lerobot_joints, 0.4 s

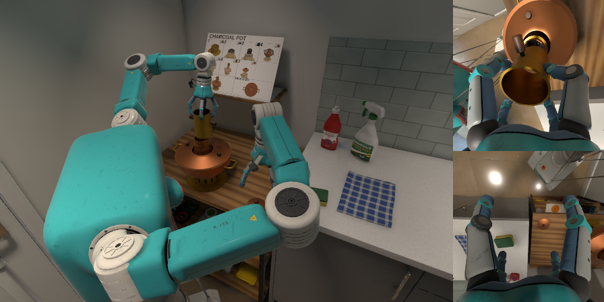R joints 98 31 -65 91 101 -99 -8, 417 -32 344, 0 0 -100, 0 100 0, 126, tips 0 -73 123, 72 0 123, 0 72 123, -72 0 123. L joints 107 101 -92 114 -57 99 105, 321 409 371, -18 -10 -98, 32 94 -15, 68, tips 0 38 122, 43 0 123, 0 -44 123, -38 0 122. Torso joints 503. Base. Camera 162 -586 882, 20 79 -58, 96 -29 -6
{"right_j1.pos": 97.6, "right_j2.pos": 31.3, "right_j3.pos": -64.9, "right_j4.pos": 91.3, "right_j5.pos": 101.1, "right_j6.pos": -99.4, "right_j7.pos": -8.3, "right_grip.pos": 100, "right_thumb_x.pos": 0.0, "right_thumb_y.pos": -72.6, "right_thumb_z.pos": 123.2, "right_index_x.pos": 72.4, "right_index_y.pos": 0.0, "right_index_z.pos": 123.3, "right_middle_x.pos": 0.0, "right_middle_y.pos": 72.4, "right_middle_z.pos": 123.3, "right_ring_x.pos": -72.4, "right_ring_y.pos": 0.0, "right_ring_z.pos": 123.3, "left_j1.pos": 107.2, "left_j2.pos": 100.9, "left_j3.pos": -92.0, "left_j4.pos": 113.7, "left_j5.pos": -57.3, "left_j6.pos": 98.9, "left_j7.pos": 104.9, "left_grip.pos": 54, "left_thumb_x.pos": 0.0, "left_thumb_y.pos": 37.9, "left_thumb_z.pos": 122.1, "left_index_x.pos": 43.0, "left_index_y.pos": 0.0, "left_index_z.pos": 122.7, "left_middle_x.pos": 0.0, "left_middle_y.pos": -44.0, "left_middle_z.pos": 122.8, "left_ring_x.pos": -38.5, "left_ring_y.pos": 0.0, "left_ring_z.pos": 122.4, "t1.pos": 502.9, "forward.pos": 0.0, "left.pos": 0.0, "turn_left.pos": 0.0}

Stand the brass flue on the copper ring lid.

{"right_j1.pos": 97.6, "right_j2.pos": 31.3, "right_j3.pos": -64.9, "right_j4.pos": 91.4, "right_j5.pos": 101.1, "right_j6.pos": -99.4, "right_j7.pos": -8.3, "right_grip.pos": 100, "right_thumb_x.pos": 0.0, "right_thumb_y.pos": -72.5, "right_thumb_z.pos": 123.2, "right_index_x.pos": 72.3, "right_index_y.pos": 0.0, "right_index_z.pos": 123.3, "right_middle_x.pos": 0.0, "right_middle_y.pos": 72.3, "right_middle_z.pos": 123.3, "right_ring_x.pos": -72.3, "right_ring_y.pos": 0.0, "right_ring_z.pos": 123.3, "left_j1.pos": 106.0, "left_j2.pos": 105.2, "left_j3.pos": -92.3, "left_j4.pos": 116.0, "left_j5.pos": -58.2, "left_j6.pos": 98.3, "left_j7.pos": 105.1, "left_grip.pos": 42, "left_thumb_x.pos": 0.0, "left_thumb_y.pos": 3.9, "left_thumb_z.pos": 107.0, "left_index_x.pos": -10.0, "left_index_y.pos": -3.0, "left_index_z.pos": 92.7, "left_middle_x.pos": 3.0, "left_middle_y.pos": 9.0, "left_middle_z.pos": 92.8, "left_ring_x.pos": 8.5, "left_ring_y.pos": -2.5, "left_ring_z.pos": 95.4, "t1.pos": 502.9, "forward.pos": 0.0, "left.pos": 0.0, "turn_left.pos": 0.0}
